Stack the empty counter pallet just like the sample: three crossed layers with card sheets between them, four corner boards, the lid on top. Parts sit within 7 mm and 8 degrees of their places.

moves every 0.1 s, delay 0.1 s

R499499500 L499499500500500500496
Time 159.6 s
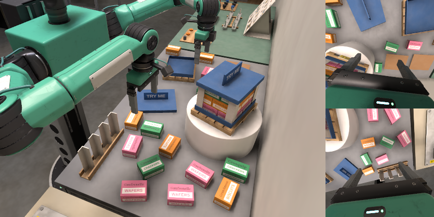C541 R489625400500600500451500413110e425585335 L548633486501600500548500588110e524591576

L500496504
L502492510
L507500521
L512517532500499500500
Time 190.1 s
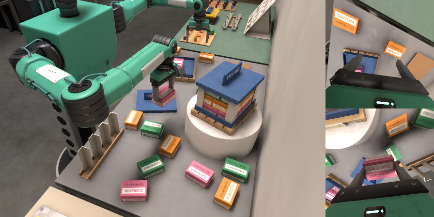C541 R507652446500600500435500424085e454596365 L557662589501600501599500487103e480615640

B486562512
B486564513
B486565512
B486562511
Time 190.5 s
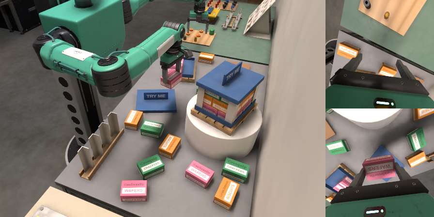C541 R516652478500600500438500421085e466596395 L561662623500600501600500491103e482615670

B487558511
B489552510
B490545509
B492537507
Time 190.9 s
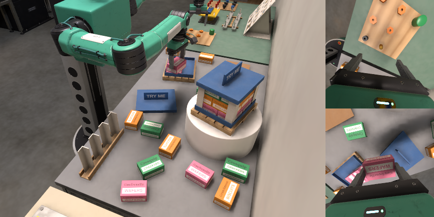C541 R523652506500600500441500419085e476596422 L563663652500600501600500494103e483615698

B494527505
B497517503
hold
hold
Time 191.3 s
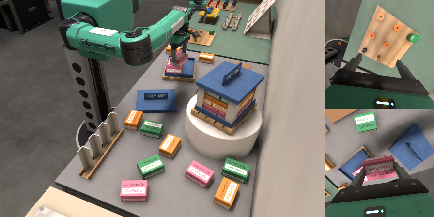C541 R525652518500600500442500419085e480596435 L564663665500600501600500496103e483615711

hold
hold
hold
hold
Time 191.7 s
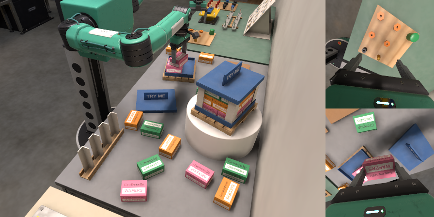C541 R525652517500600500442500419085e481596436 L564662664500600501600500496103e483615711

hold
hold
R505503510500494500500
R513509523500488500500
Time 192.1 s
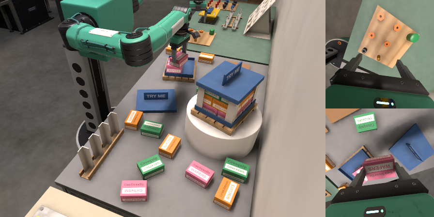C541 R526652518500600500443500418085e481596436 L564662664500600501600500496103e483615711

R519516532500483500500
R522520535501480500500
R520520533501481500500
R516519527500484499500
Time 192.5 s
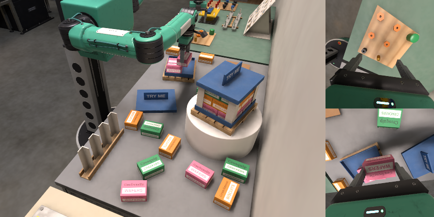C541 R535659532499600500466499406085e490601448 L564663664500600501600500496103e483615711

R511516520500488499500
R507513513501492499500
R503508507501496499500
R500505501
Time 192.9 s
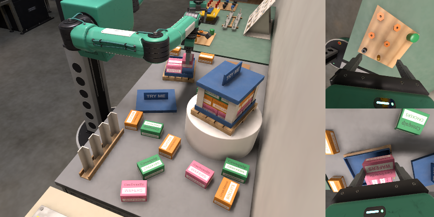C541 R540666540499600500482500402085e496606457 L564662664500600501600500495103e483615711

R499504500 L499499500
R499500499500500500500
hold
hold
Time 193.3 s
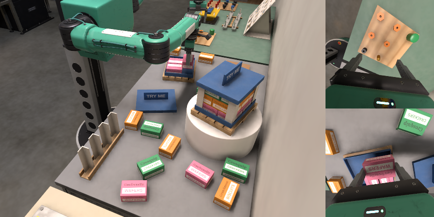C541 R540668540499600500482500402085e496607458 L564662664500600501600500496103e483615711

hold
R500500501499499500500
R502502502499498500500
R501504502
R500507500
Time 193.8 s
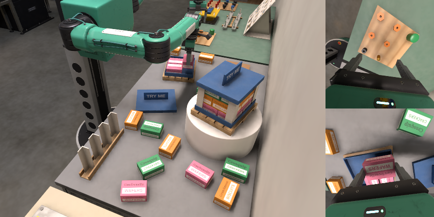C541 R541668541499600499484499401085e497607459 L564662664500600501600500496103e483615711

R499516499
R498523499
R498521500
R497515500
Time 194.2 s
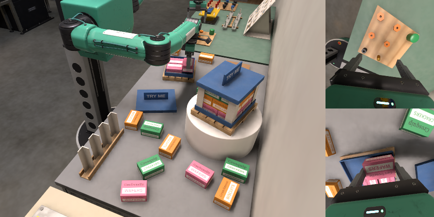C541 R541675541499600499484499401085e497611460 L564662664500600501600500496103e483615711

R497509500
R497505500
hold
hold
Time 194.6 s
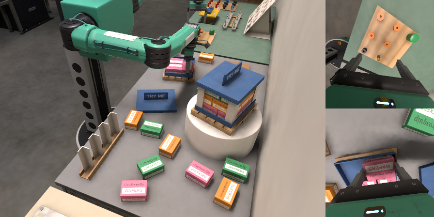C541 R540680541499600499484499401085e497614460 L564662664500600501600500496103e483615711

hold
hold
R499500499500500500522
hold
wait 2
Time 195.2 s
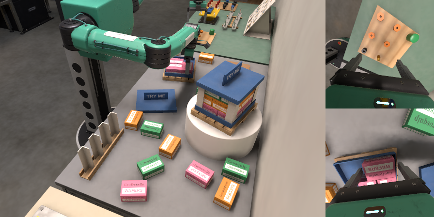C541 R540681541499600499484498401107e497614460 L564663664500600501600500496103e483615711

R498490500
R498475499
R496466490500502500500
R491466473500506500500
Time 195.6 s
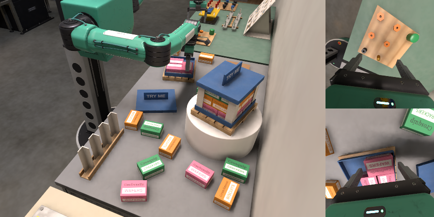C541 R540674540499600499484499401107e497611459 L564663664500600501600500495103e483615711

R485475457500509500500e480482464
R482489445500511500500
R480497441500513500500
R480500440500513500500
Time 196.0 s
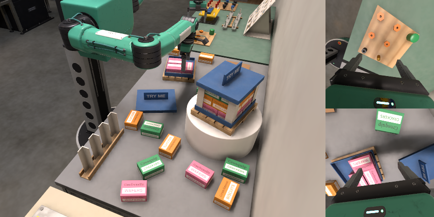C541 R534666521500600499469499405107e488604444 L564662664500600501600500495103e483615711

R480500440499513500500
R480500440499513501500
R480499441500513501500
R480500440500513500500e453499465
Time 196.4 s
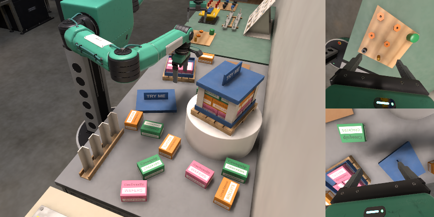C541 R525666495499600499451499413107e470605424 L564662664500600501600500496103e483615711

R480500440499513500500
R480500440499513500500
R480500441500513500500
R480500440500513500500
